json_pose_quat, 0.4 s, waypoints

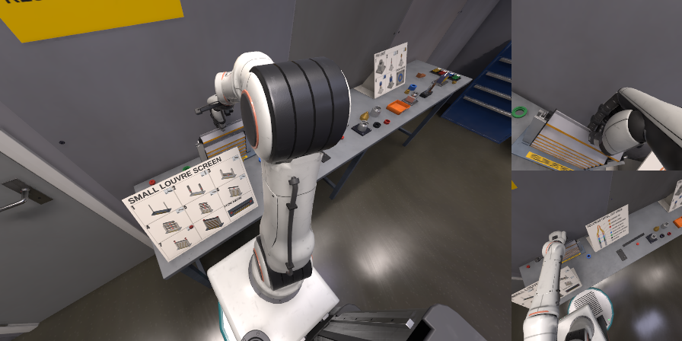R 647 -134 242, 6 -6 -100, 99 -11 6, 0, tips 21 58 176, 34 74 177, 9 78 177, -15 61 79, -31 60 72. Base. Head -34 52. Camera 4 114 778, 51 -34 -79, -56 -83 0
{"arm": {"position": [0.647, -0.134, 0.242], "rotation": [0.042, 0.744, 0.667, 0.002], "gripper": 0.000, "thumb": [0.021, 0.058, 0.176], "index": [0.034, 0.074, 0.177], "middle": [0.009, 0.078, 0.177], "ring": [-0.015, 0.061, 0.079], "little": [-0.031, 0.060, 0.072]}, "base": [0.000, 0.000, 0.000], "head": [-0.592, 0.907]}

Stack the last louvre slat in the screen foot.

{"arm": {"position": [0.646, -0.135, 0.235], "rotation": [0.042, 0.747, 0.664, 0.001], "thumb": [0.023, 0.074, 0.170], "index": [0.031, 0.064, 0.173], "middle": [0.008, 0.070, 0.173], "ring": [-0.015, 0.062, 0.079]}}
